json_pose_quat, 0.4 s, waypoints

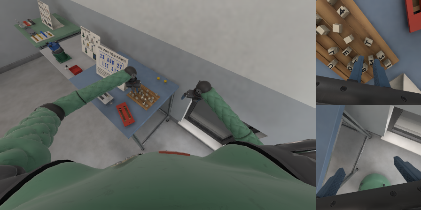R 583 -310 107, 28 8 -96, -18 -97 -13, 110. L 733 127 76, 0 0 -100, 16 99 0, 22. Base. Camera 130 -8 799, 52 -5 -85, -10 -99 0
{"right": {"position": [0.583, -0.310, 0.107], "rotation": [0.055, -0.984, 0.098, -0.135], "gripper": 0.110}, "left": {"position": [0.733, 0.127, 0.076], "rotation": [0.000, -0.080, -0.997, -0.002], "gripper": 0.022}, "base": [0.000, 0.000, 0.000]}

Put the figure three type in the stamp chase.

{"right": {"position": [0.584, -0.311, 0.106]}, "left": {"position": [0.728, 0.008, 0.076], "rotation": [0.001, -0.290, -0.957, 0.001]}}
